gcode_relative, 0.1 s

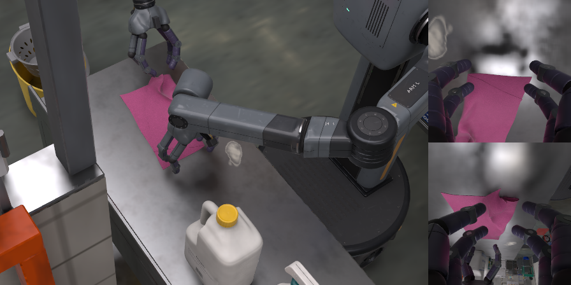R 544 -328 902, 7 51 -86, -100 3 -7, 58, tips 22 -30 176, 22 46 178, -22 30 176, -22 -31 176. L 630 -47 883, 0 0 -100, 100 6 0, 93, tips 22 57 176, 22 -55 176, -22 -55 176, -22 54 176. Camera 1271 788 2453, -37 -43 -82, -82 57 7

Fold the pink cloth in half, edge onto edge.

T1 G91 G1 X9.4 Y3.4 Z3.9 A-2.6 B0.2 C-0.5 S53.1
T1 M100 (thumb) 0.0 5.3 -1.0
T1 M100 (index) 0.0 -9.4 -0.4
T1 M100 (middle) 0.0 -6.8 -1.0
T1 M100 (ring) 0.0 6.9 -2.0
T2 G91 G1 X2.7 Y-0.8 Z6.5 A0.0 B-0.1 C-0.7 S85.9
T2 M100 (index) 0.0 2.1 0.0
T2 M100 (middle) 0.0 1.9 0.0
T2 M100 (ring) 0.0 -0.9 0.0
